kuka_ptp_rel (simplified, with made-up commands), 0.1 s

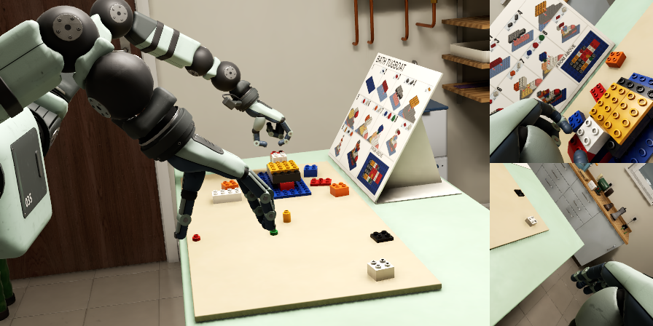R joints 158 69 53 103 77 -15 -68, 463 -371 214, 0 0 -100, 98 21 0, 81, tips 13 -10 103, 18 89 104, 3 89 105, -11 90 102. L joints 146 29 -19 87 -12 -20 -27, 563 437 93, 0 -6 -100, -100 -1 0, 15, tips 14 -20 90, 14 -58 91, 5 -37 53, -9 -36 47. Torso joints 602. Base. Camera 496 -1109 490, 0 96 -27, 100 -2 -8

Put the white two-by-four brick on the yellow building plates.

L: PTP_REL {A1 1.67, A2 -0.32, A3 -1.02, A4 3.41, A5 -1.88, A6 0.72, A7 -3.67}
L: GRIP(22.8)
